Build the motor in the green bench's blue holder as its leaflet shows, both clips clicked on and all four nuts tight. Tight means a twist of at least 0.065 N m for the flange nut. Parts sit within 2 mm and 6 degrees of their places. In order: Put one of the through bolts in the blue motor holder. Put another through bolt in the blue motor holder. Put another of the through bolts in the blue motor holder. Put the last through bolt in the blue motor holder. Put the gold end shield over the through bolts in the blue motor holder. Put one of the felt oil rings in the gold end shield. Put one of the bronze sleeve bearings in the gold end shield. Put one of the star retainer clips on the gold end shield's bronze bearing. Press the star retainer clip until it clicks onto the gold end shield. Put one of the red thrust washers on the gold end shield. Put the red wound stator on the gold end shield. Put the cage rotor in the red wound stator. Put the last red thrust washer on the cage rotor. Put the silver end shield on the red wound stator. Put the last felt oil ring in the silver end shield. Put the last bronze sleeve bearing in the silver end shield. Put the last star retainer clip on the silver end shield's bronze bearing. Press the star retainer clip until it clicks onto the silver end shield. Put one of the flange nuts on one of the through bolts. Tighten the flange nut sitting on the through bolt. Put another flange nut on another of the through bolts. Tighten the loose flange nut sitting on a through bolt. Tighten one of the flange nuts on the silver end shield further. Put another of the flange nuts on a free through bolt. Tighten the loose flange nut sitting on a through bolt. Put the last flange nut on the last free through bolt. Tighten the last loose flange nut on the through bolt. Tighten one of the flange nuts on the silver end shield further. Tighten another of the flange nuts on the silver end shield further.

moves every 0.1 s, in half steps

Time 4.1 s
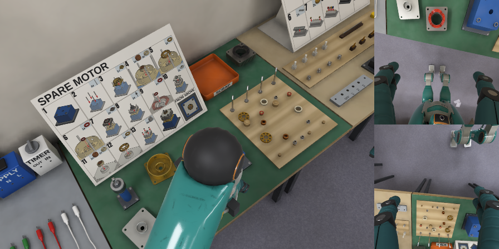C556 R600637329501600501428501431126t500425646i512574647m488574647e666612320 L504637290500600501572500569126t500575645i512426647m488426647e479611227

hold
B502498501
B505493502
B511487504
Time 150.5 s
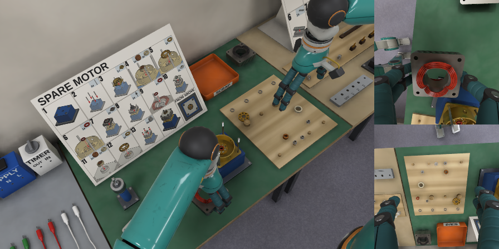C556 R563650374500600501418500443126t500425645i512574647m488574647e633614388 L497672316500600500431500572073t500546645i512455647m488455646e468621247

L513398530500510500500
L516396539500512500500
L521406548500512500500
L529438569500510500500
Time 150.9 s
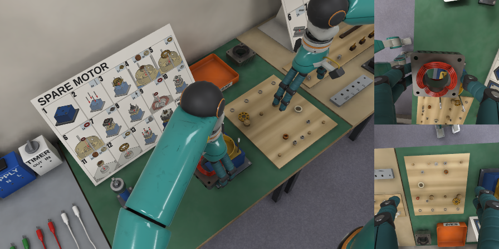C556 R563650374500600501418500443126t500425645i512574647m488574647e633614389 L501652326500600500437500578073t500546645i512455646m488455646e474611256

L539470588500510500500
L544492598501510501500
L542500594501510501500
L529514566501508501500
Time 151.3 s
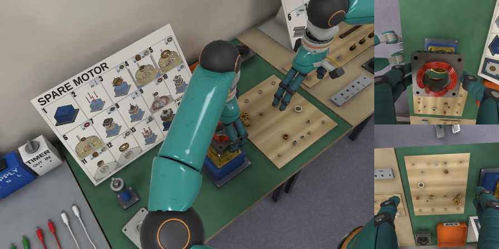C556 R563650374500600501418500443126t500425645i512574647m488574647e633614389 L510651346500600499443501582073t500546645i512455646m488455646e487609275

L515524535
L503518511
hold
hold
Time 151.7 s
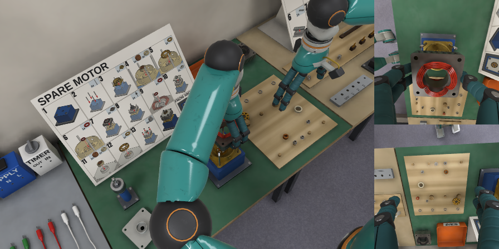C556 R563650374500600501418500443126t500425645i512574647m488574647e633614389 L511654349500600500444500583073t500546645i512455646m488455646e490611279

hold
L494498497
L490500493
L488500492
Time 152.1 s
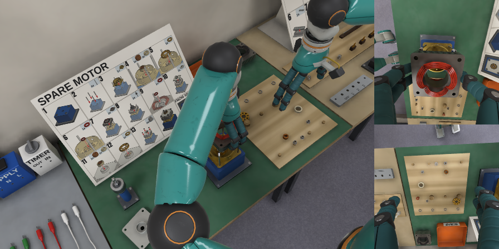C556 R563650374499600501418500443126t500425645i512574647m488574647e633614389 L510655348500600500444500583073t500546645i512455646m488455646e489612278

L490500493501500499500
L493502496
L497504497
L501504499
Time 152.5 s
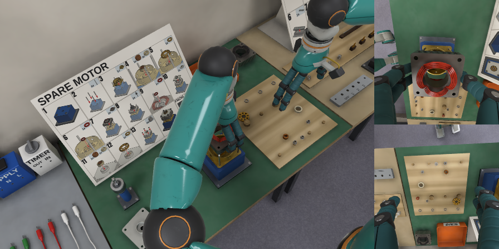C556 R563650374499600501418500443126t500425645i512574647m488574647e633614388 L508656347501600501443500582073t500546645i512455646m488455646e488612277

L501506499
L500508500
L500506500
hold
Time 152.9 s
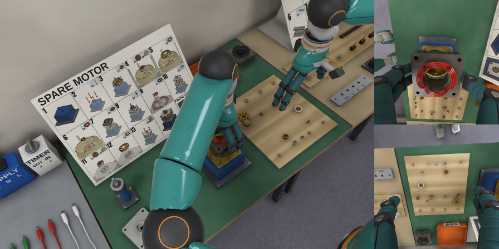C556 R563650374500600501418500443126t500425645i512574647m488574647e633614388 L508658347501600501444500583073t500546645i512455646m488455646e487613277

hold
hold
L500516500
L500534500
L499538499
